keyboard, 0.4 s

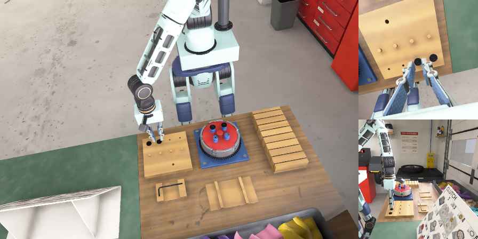R -202 838 596, 0 100 0, -99 0 -14, 20. Base. Camera 903, -10 77 62, 99 13 0

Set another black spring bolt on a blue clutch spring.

> d2 f20 w1
